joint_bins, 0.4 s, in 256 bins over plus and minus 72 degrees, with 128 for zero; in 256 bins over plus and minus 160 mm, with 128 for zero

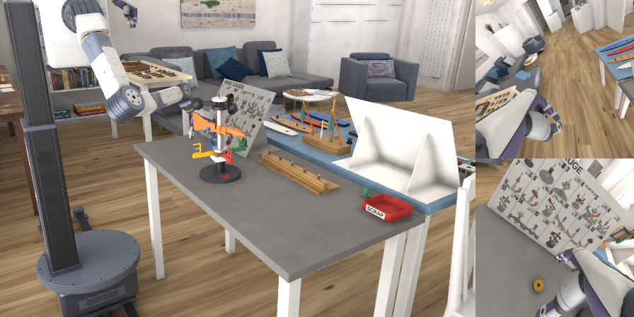R joints 6 40 -32 108 14 -59 41, 485 -243 91, 0 0 -100, 100 2 0, 96, tips 16 -12 123, 23 105 124, 6 105 125, -10 40 66, -22 39 59. L joints 49 102 -26 128 85 -75 57, 419 402 513, 5 -13 -99, -94 -35 0, 0, tips 15 -38 125, 16 -56 126, 6 -44 74, -10 -40 66, -22 -39 59. Torso joints 809. Base. Camera -224 -1683 598, 49 80 -36, 85 -52 0

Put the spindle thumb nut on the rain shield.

127 125 127 121 125 134 127 181 127 144 129 128 113 130 128 116 128 128 128 128 128 128 128 128 128 128 128 128 128 128 1 128 128 128 128 128 128 128 128 128 128 128 128 128 128 128 128 128 128 128
